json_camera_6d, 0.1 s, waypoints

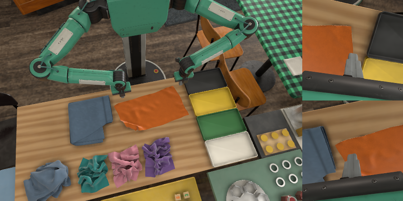R -178 -30 1281, -3 41 91, 97 -20 13, 0. L 191 -112 1329, -4 41 91, 97 -20 14, 0. Base. Camera 1293, 3 -41 -91
{"right": {"position": [-0.178, -0.030, 1.281], "rotation": [-0.239, -0.887, 0.395, 0.970, -0.204, 0.130], "gripper": 0.000}, "left": {"position": [0.191, -0.112, 1.329], "rotation": [-0.242, -0.889, 0.390, 0.969, -0.205, 0.135], "gripper": 0.000}, "base": [0.000, 0.000, 0.000]}

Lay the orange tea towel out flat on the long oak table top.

{"right": {"position": [-0.180, -0.029, 1.281], "rotation": [-0.239, -0.887, 0.395, 0.970, -0.204, 0.130], "gripper": 0.000}, "left": {"position": [0.190, -0.111, 1.328], "rotation": [-0.242, -0.887, 0.393, 0.970, -0.207, 0.131], "gripper": 0.000}, "base": [-0.031, -0.015, 0.000]}
